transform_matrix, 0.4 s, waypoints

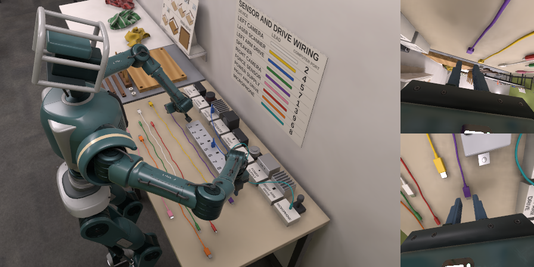R 464 -279 52, -2 -1 -100, 100 0 -2, 25. L 467 337 63, -2 82 -58, -100 -6 -6, 25. Base. Camera -12 -936 1167, 33 64 -70, 89 -46 0
right matrix: 0.002 1.000 -0.017 0.464 1.000 -0.002 -0.010 -0.279 -0.010 -0.017 -1.000 0.052; gripper: 0.025
left matrix: 0.087 -0.996 -0.016 0.467 -0.573 -0.063 0.817 0.337 -0.815 -0.061 -0.576 0.063; gripper: 0.025
base: 0.000 0.000 0.000

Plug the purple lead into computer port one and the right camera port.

right matrix: 0.002 1.000 -0.018 0.464 1.000 -0.002 -0.010 -0.279 -0.010 -0.018 -1.000 0.052
left matrix: -0.003 -1.000 0.009 0.463 -0.517 0.009 0.856 0.340 -0.856 -0.002 -0.517 0.051
